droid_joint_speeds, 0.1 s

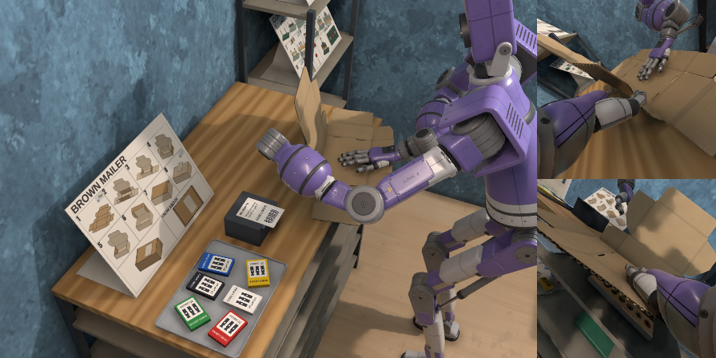R joints 54 39 -91 126 -29 -73 82, 353 -15 775, 32 11 -94, 89 29 34, 30, tips 55 104 74, 27 143 97, 5 154 102, -17 145 97. L joints 73 38 -32 76 85 -92 -67, 535 210 895, 0 1 -100, -4 100 1, 59, tips 73 -75 81, 27 -144 97, 4 -153 102, -18 -145 97. Torso joints 429. Base. Camera 66 1389 2067, 30 -66 -68, -91 -41 0

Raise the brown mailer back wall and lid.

[0.00, 0.00, 0.00, 0.00, 0.00, 0.00, 0.00, 0.84, 0.000, 0.000, 0.000, 0.000, 0.000, 0.000, 0.000, 0.000, 0.000, 0.000, 0.000, 0.000, 0.01, 0.00, -0.01, -0.01, 0.00, 0.00, 0.00, 0.38, 0.000, 0.000, 0.000, 0.000, 0.000, 0.000, 0.000, 0.000, 0.000, 0.000, 0.000, 0.000, 0.000, 0.000, 0.000, 0.00]
